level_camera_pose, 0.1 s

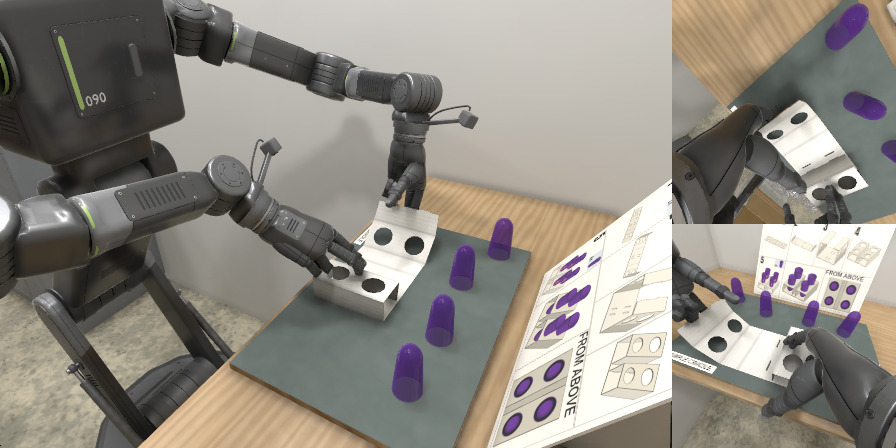R -24 438 620, 29 86 41, 85 -4 -52, 96, tips 15 -12 123, 24 106 124, 8 107 125, -10 40 66, -22 39 60. L 106 416 718, -41 62 -67, -33 -78 -53, 96, tips 15 12 123, 23 -107 124, 6 -107 125, -10 -40 66, -21 -39 60. Base. Camera 1359, -1 52 86, 100 3 0
R494610405529586541585496448096t500500500i500500500m500500500r500500500l500500500 L526604429459562433467422447096t500500500i500500500m500500500r500500500l500500500 B500500500

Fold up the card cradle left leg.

R494612405526587543585500448096m494499502l500500501 L524607426463569438464428441096i500501500m500501501
